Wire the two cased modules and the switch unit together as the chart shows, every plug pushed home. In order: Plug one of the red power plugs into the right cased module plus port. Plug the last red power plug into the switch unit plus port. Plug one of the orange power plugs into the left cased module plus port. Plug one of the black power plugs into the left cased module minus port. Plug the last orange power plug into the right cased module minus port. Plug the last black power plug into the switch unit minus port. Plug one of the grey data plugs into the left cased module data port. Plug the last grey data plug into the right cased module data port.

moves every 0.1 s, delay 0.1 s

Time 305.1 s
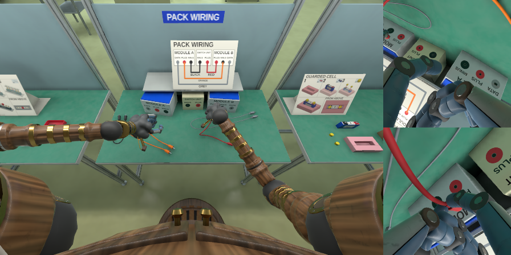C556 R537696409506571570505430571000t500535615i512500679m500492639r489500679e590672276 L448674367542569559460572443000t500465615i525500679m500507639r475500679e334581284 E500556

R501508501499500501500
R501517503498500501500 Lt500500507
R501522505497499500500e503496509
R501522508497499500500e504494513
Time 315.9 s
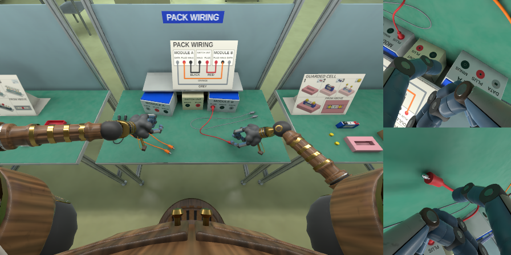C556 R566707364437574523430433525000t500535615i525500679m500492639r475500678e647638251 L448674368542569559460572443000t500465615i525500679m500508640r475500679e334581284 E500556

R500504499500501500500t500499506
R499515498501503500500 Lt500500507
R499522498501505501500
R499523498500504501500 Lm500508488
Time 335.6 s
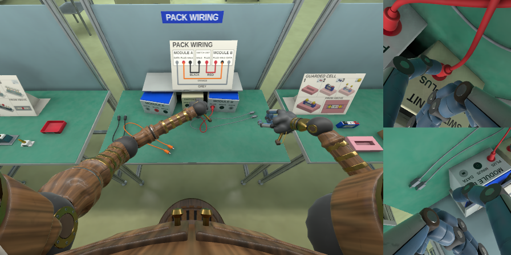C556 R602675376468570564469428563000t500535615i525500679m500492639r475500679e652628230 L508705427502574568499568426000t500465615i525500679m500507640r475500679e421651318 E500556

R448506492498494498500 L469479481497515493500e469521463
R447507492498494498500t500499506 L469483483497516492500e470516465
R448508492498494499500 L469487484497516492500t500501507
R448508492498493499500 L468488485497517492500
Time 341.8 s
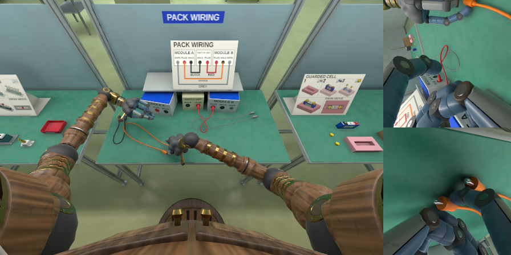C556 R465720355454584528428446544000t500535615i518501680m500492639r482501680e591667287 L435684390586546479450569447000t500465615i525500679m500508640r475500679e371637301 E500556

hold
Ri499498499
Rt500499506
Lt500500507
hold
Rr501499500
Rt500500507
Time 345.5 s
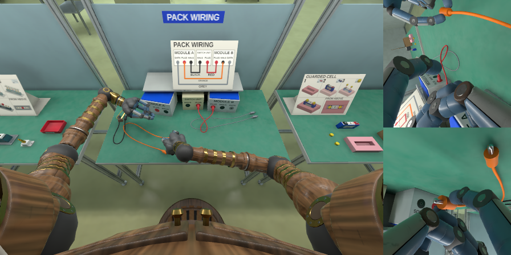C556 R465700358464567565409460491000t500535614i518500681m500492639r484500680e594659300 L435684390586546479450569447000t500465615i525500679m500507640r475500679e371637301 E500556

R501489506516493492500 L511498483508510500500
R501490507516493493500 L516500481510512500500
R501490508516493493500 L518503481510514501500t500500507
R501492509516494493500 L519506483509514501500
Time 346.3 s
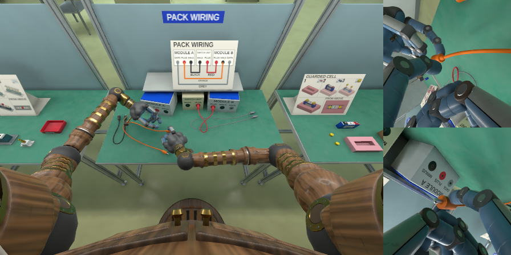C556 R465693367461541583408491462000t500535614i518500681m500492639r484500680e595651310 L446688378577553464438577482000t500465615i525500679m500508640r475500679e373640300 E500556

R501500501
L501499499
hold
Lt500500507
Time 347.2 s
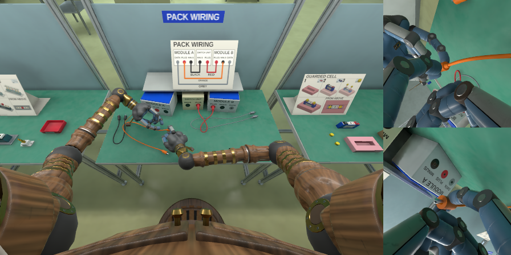C556 R465693369460538584409495459000t500535614i518500681m500492639r484500680e595650312 L449689377575554463438577486000t500465615i525500679m500507640r475500679e374640301 E500556

L518511493500501499500
L515509493500501499500
L512507494500501499500
L509505495t500500507
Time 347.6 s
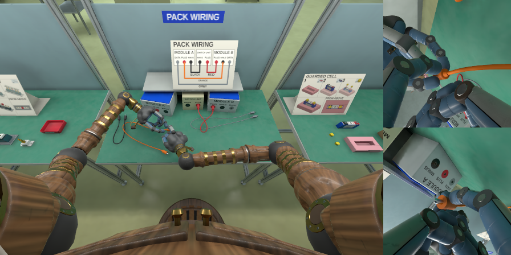C556 R465693369460538584409495459000t500534615i518500681m500492640r484500680e595650312 L455694374576552461439578487000t500465615i525500679m500508640r475500679e377644300 E500556

L505502496
L502500498
hold
L501499499
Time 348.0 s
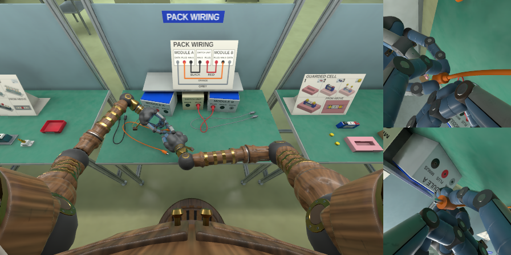C556 R465693369460538584409495459000t500535614i518500681m500492639r484500680e595650312 L457695373576552461440579487000t500465615i525500679m500508640r475500679e378645300 E500556

Lt500501506
Li492500500r508500500
hold
Li492500500r508500500
Lt500500507i490500497r510500497
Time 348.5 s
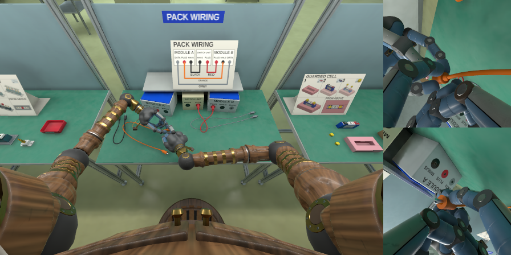C556 R465693369460538584409495459000t500534615i518500681m500492640r484500680e595650312 L457695373576552461440579487000t500465615i518500679m500508640r482500679e378645300 E500556

Li489500496r511500496
Li488500495r512500495
Li488500495r512499495
Li488500494r513499494
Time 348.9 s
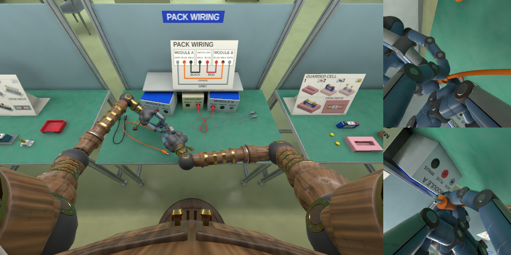C556 R465693369460538584409495459000t500535614i518500681m500492640r484500680e595650312 L457695373576552461440579487000t500465615i512500678m500508639r488500678e378645300 E500556

Lt500501506i487500494
Li487500493
hold
hold
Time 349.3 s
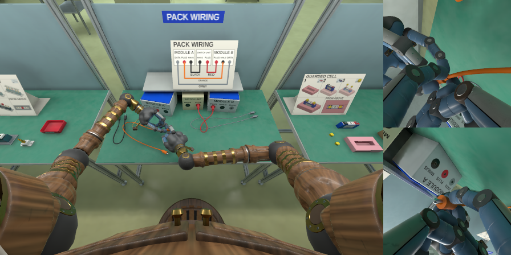C556 R465693369460538584409495459000t500534615i518499681m500492640r484500680e595650312 L457695373576552461440579487000t500465615i512500678m500508640r488500678e378645300 E500556

hold
Ri505500501r492500501
Ri507500500
Rt500500507i508500500r492500500
Ri505500500r495500500
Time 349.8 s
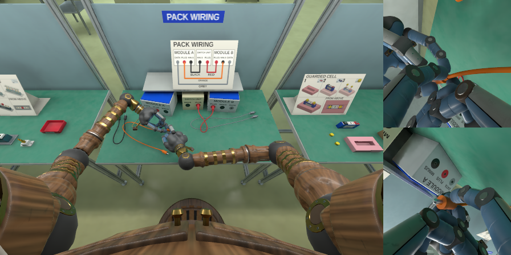C556 R465693369460538584409495459000t500535614i522499681m500492640r478500681e595650312 L457695373576552461440579487000t500465614i512500678m500508639r488500679e378645300 E500556

Ri501500499r499500499
hold
Rr500500499
Rt500499506i500501499
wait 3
Rt500500507
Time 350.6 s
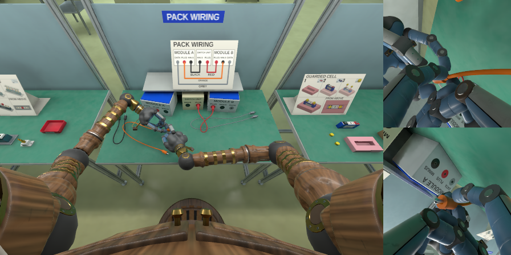C556 R465693369460538584409495459000t500535614i524500679m500492640r476500679e595650312 L457695373576552461440579487000t500465614i512500678m500508639r488500679e378645300 E500556

R502499497
R508495489
R516489480499500501500
R526485477496503504500
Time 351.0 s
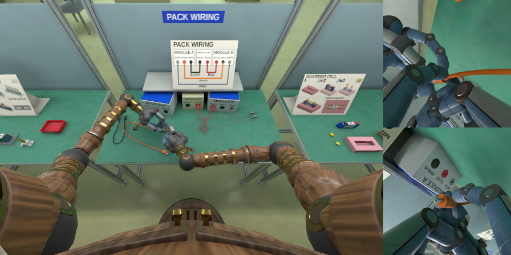C556 R466693367460538584409495459000t500535614i524500679m500492639r476500679e597650311 L457695373576552461440579487000t500465615i512500678m500508640r488500679e378645300 E500556

R534484479494506507500t500499506 L500498499501499501500
R535486484491507510500 L494496501501495502500
R534488489489508511500 L488493504501490502500e489500486
R534489494489509512500 L485493505502486503500
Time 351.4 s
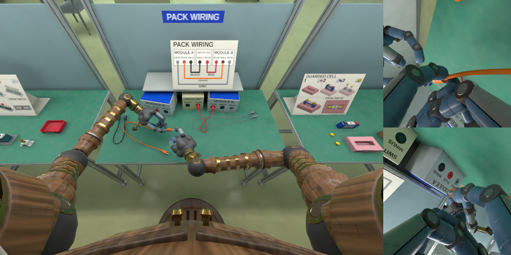C556 R479687358462542583408482466000t500535615i524500679m500492640r476500679e609648304 L456694374576553464439578486000t500465614i512500678m500508639r488500679e377645298 E500556

R534490496489510512500t500500507 L485494504503483504500
R535491498488510512500 L487495503503482504500
R536491500488509512500 L488495503502482504500
R536492502489509512500 L488496504502482504500e494508472
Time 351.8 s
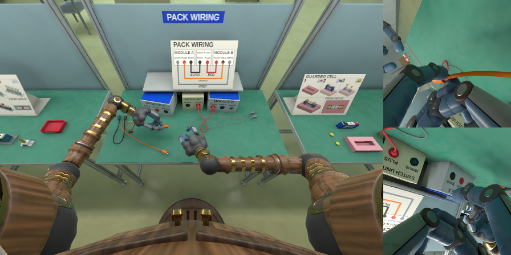C556 R494683356465549580409461484000t500535614i524500679m500492639r476500679e623646294 L449692377580559485440575474000t500466615i511500678m500508640r488500679e372649285 E500556

R536492503489509511500 L487497505503483504500
R535492503489508511500t500499506 L487497505503483504500
R535493504489508512500 L488498505502482504500
R535493505489509512500 L488498505502482505500
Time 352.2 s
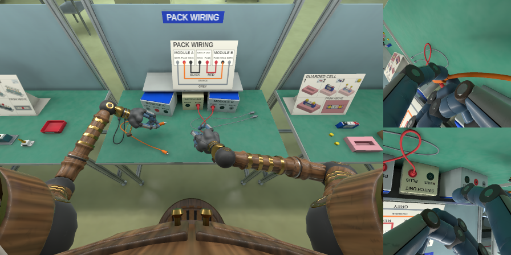C556 R509680358466556575417444504000t500535615i524500679m500493640r476500679e635640284 L443692381577564509444573460000t500465614i511500678m500508640r488500679e370654272 E500556

R535493506488509512500 L488498506502482505500
R535494507488509512500t500500507 L488498507503482504500
R535494508489509512500 L489499507503483504500e508510481
R534494508489508511500 L490500507502483505500e508509484
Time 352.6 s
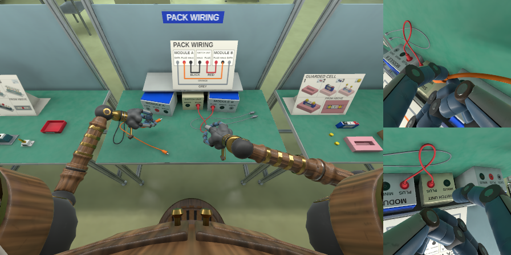C556 R524677361464563569431432526000t500535614i524500679m500492639r476500679e646633273 L437691385567568531452571448000t500466615i511500678m500508640r488500679e373659261 E500556

R534494508489508511500 L491500507502482505500e513511486
R534495509489509512500 L491501509503482504500e517513487
R534495509489508512500t500499506 L492502509503482504500
R530495508492506509500 L493502510503482505500
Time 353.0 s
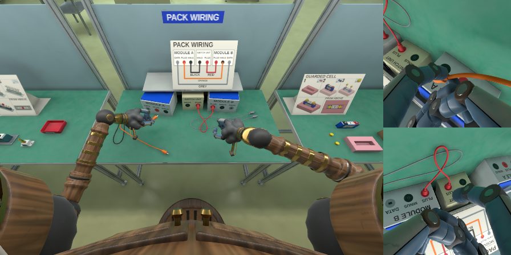C556 R539675364462567563449428547000t500535615i524500679m500493640r476500679e655623265 L432692389551570549463570439000t500465615i511500678m500508640r488500679e378663254 E500556

R525496507494504506500 L494502511502482505500
R514498504497502503500e507484501 L495504512502482505500
Rt500500507 L498505512502482505500
L500507514502484504500
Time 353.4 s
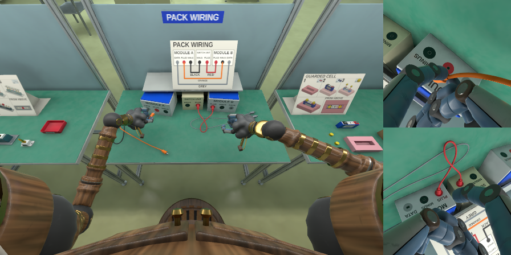C556 R550673368459569559460428557000t500535614i524500679m500492640r476500679e660613262 L428693396528571564478570432000t500465614i511500678m500508639r488500679e392671252 E500556

L501507514502487504500
Rt500499507 L501505508
L500502502501497501500
Rt500499506
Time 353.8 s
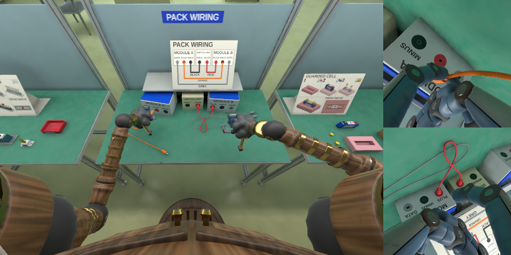C556 R550674368459569559460428557000t500535615i524500679m500492640r476500679e660613261 L427696401515571569485571431000t500465615i511500678m500508640r488500679e400674253 E500556

hold
hold
hold
R499499499t500500507
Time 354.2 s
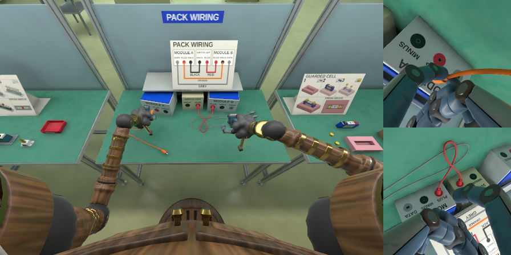C556 R550673368459569559460428557000t500535615i524500679m500492640r476500679e660613261 L428696401515570570486571431000t500465614i511500678m500508639r488500679e400674253 E500556

R498499499 L499500498
hold
hold
hold
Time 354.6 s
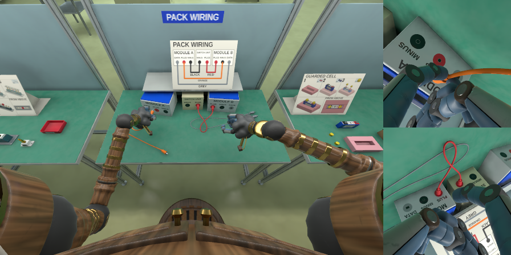C556 R549673368459569559460428557000t500535614i524500679m500492639r476500679e660613262 L428696401515570570486571431000t500465615i511500678m500508640r488500679e400675253 E500556

Rt500499506 L499509501499500500500
L499518503
L501522506499500501500
L501522508
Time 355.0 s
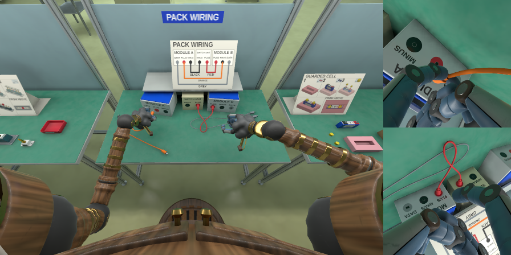C556 R549673368459569559460428557000t500535615i524500679m500492640r476500679e660613262 L428701403515571569486570430000t500465614i511500678m500508639r488500679e401675254 E500556

Rt500500507 L501518511499499500500
L502512512499499500500
L502507511
Rt500499507 L501503508
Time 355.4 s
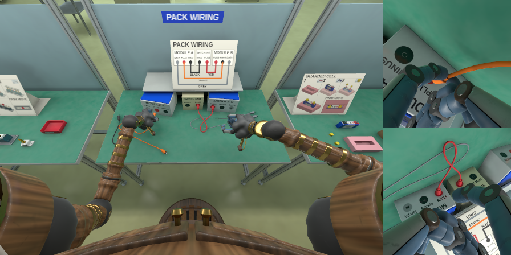C556 R549673368459569559460428557000t500535615i524500679m500492639r476500679e660613262 L429708407514573567486569429000t500466615i511500678m500508640r488500679e401674258 E500556

L500500504
Rt500499506
hold
hold
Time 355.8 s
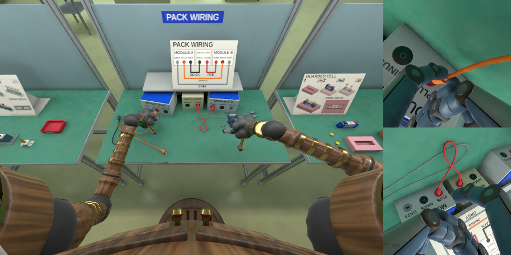C556 R549673368459569559460428557000t500535615i524500679m500492640r476500679e660613261 L429709410514573568486569429000t500465614i511500678m500508640r488500679e401674261 E500556

L501501501
Rt500500507 L503502503
L502501505
L501499505
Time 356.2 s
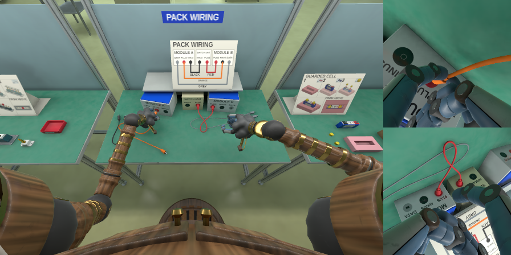C556 R549673368459569559460428557000t500535614i524500679m500492640r476500679e660613262 L430710411514573567486569429000t500466614i511500678m500508640r488500679e401673262 E500556

L500497505
L499496505
Rt500499506
hold
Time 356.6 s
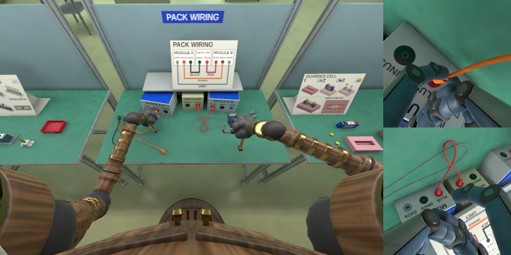C556 R549673368459569559460428557000t500535615i524500679m500493640r476500679e660613262 L430709413514573567486569429000t500465615i511502678m500508640r488502679e399672265 E500556

L500499500
hold
Rt500500507 L500499501
L500499504
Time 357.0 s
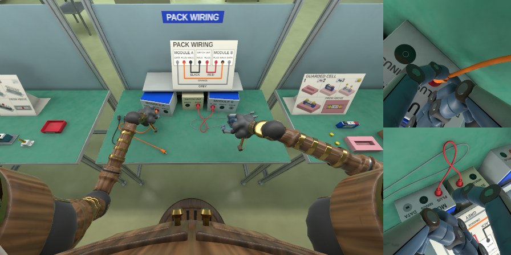C556 R549673368459569559460428557000t500535614i524500679m500492640r476500679e660613262 L430709414514573567486569429000t500465614i511502678m500508639r488502679e399672265 E500556

L501499508
Rt500499507 L501498510
L501498509
Rt500499506 L501498509
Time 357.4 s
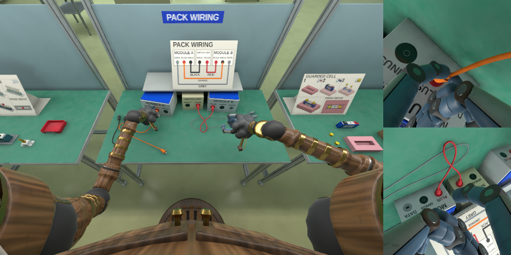C556 R549673368459569559460428557000t500535615i524500679m500492640r476500679e660613262 L431709417514573567486568428000t500465615i511506678m500508640r488506678e397671269 E500556

L501499510t500500507i488493493r513492493
L501499510i488492493r513492493
L501499510
Rt500500507 L501499510
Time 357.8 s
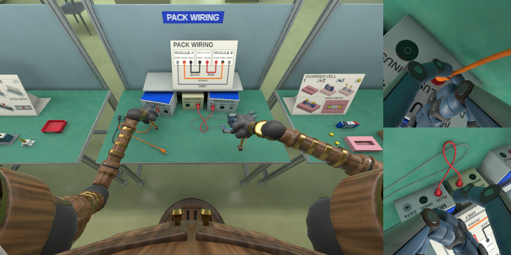C556 R549673368459569559460428557000t500535615i524500679m500492640r476500679e660613263 L431708419514573567486568428000t500465614i511510677m500508639r488510678e397670272 E500556

hold
hold
hold
L500503499
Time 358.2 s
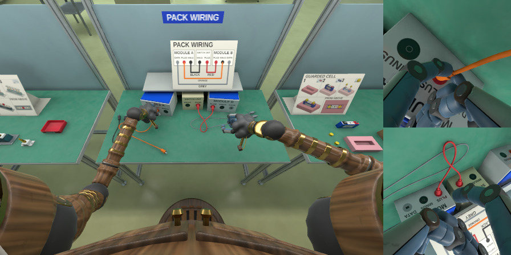C556 R549673368459569559460428557000t500535615i524500679m500492640r476500679e660613263 L431708419514573567486568428000t500465615i512510677m500508640r489510678e396669273 E500556

Rt500499506 L500504493
L500504493
L500502496
L501500500i487499493r513499493
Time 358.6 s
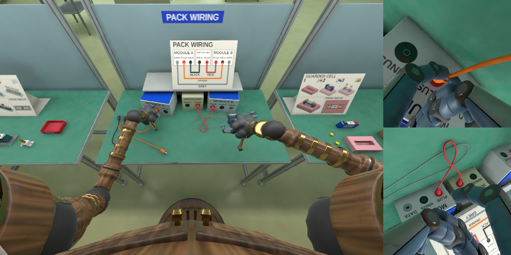C556 R549674368459569559460428557000t500535615i524500679m500492640r476500679e660613262 L430709416513573567486569429000t500465614i511501678m500508639r488501678e398671267 E500556

Rt500500507 L502499504
L502499504
Lt500501506r513497493e495496505
Rt500499507 Li488496493
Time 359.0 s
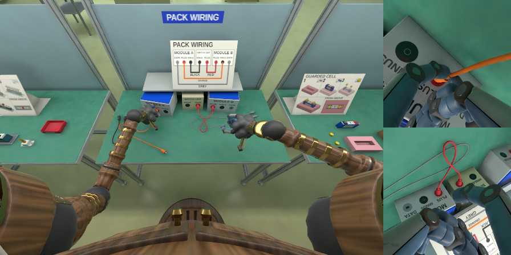C556 R549673368459569559460428557000t500535614i524500679m500492639r476500679e660613262 L431709417513573567486569429000t500465615i511504678m500508640r488504678e398671269 E500556

hold
Rt500499506 Li508500501r492500501
Lt500500507
Li508500501
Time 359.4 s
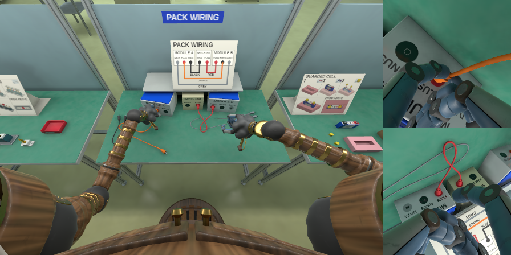C556 R549674368459569559460428557000t500535615i524500679m500492640r476500679e660614262 L431709418514573567486569429000t500465614i515504677m500508640r485505678e397670269 E500556

Li508500500r492499500
Rt500500507 Li508500500r492498500
Li505500499r492498500
Lt500501506i503499500r495498500
